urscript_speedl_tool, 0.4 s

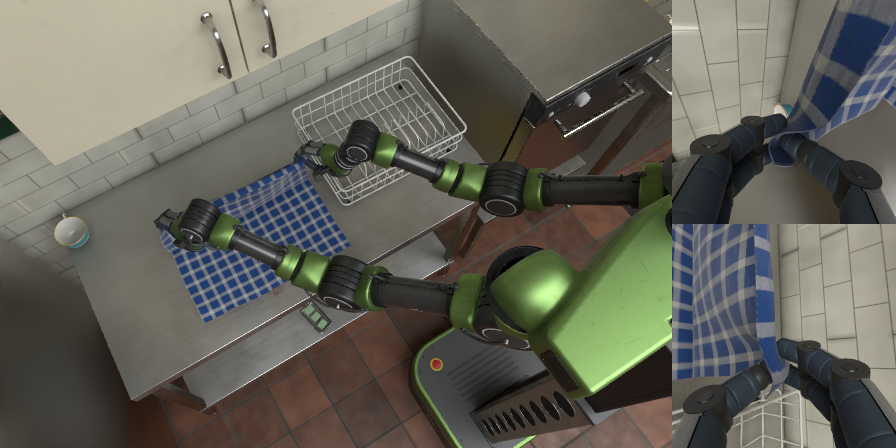R -121 1240 749, -78 48 41, -30 -86 42, 0, tips 0 -6 145, 12 2 147, -12 2 147. L -459 1242 558, -73 52 45, 34 84 -42, 0, tips 0 5 145, 12 -6 148, -12 -5 147. Camera 2360, -2 91 41, 100 3 0

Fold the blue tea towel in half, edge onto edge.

speedl(in_tool([0.020, -0.202, -0.038, 0.21, -0.25, 0.14]), a=5) # right
rq_move(255) # right
set_thumb([0.000, 0.000, 0.000]) # right
set_index([0.000, 0.000, 0.000]) # right
set_middle([0.000, 0.000, 0.000]) # right
speedl(in_tool([-0.021, 0.203, -0.028, -0.24, 0.15, 0.18]), a=5) # left
rq_move(255) # left
set_thumb([0.000, 0.000, 0.000]) # left
set_index([0.000, 0.000, 0.000]) # left
set_middle([0.000, 0.000, 0.000]) # left
